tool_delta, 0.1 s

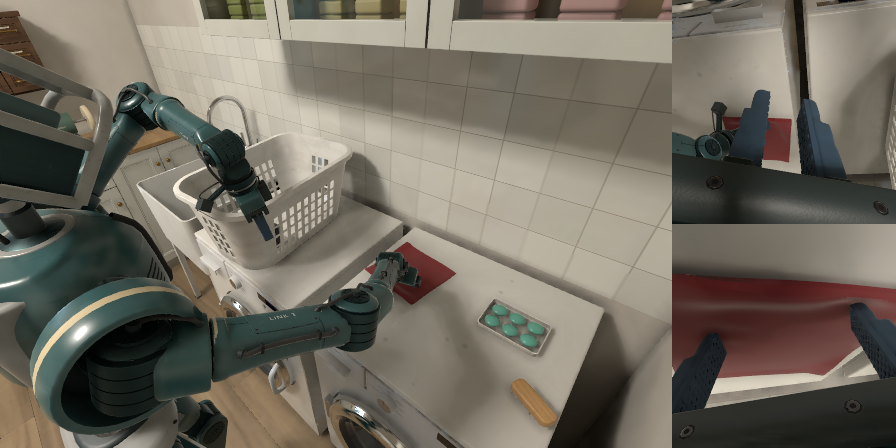R 142 746 731, 23 81 54, -91 -2 41, 96. L -192 444 606, 17 98 7, -43 1 90, 23. Camera 1614, -4 58 81, 100 7 0

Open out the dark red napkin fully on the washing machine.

R502500501500500500500 L500500500
